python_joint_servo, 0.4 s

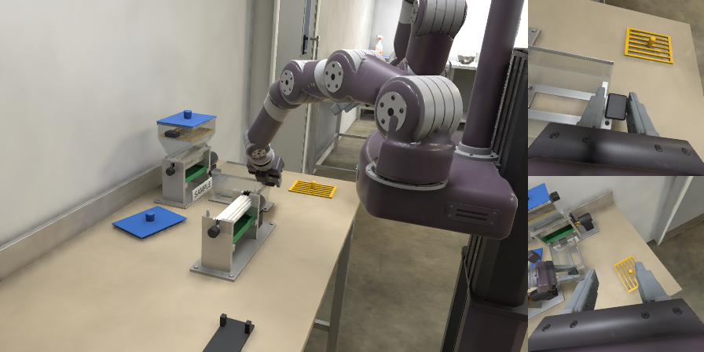R joints 75 -19 59 116 -81 -38 -146, 271 -460 307, 69 -25 -68, -34 -94 0, 60. L joints -42 79 11 51 -99 -32 -117, 437 -316 89, -1 -70 -71, -100 1 0, 36. Torso joints 837. Base. Camera 71 936 570, 28 -90 -34, -95 -32 6
right.servo_j([1.316, -0.333, 1.022, 2.020, -1.418, -0.663, -2.541])
right.gripper.move(0.060)
left.servo_j([-0.741, 1.380, 0.189, 0.886, -1.732, -0.564, -2.049])
left.gripper.move(0.036)
torso.move(0.837)
base.move(0.000, 0.000, 0.000)

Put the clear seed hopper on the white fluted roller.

right.servo_j([1.318, -0.335, 1.022, 2.023, -1.419, -0.664, -2.542])
left.servo_j([-0.745, 1.242, 0.223, 0.993, -1.724, -0.555, -2.047])
left.gripper.move(0.026)
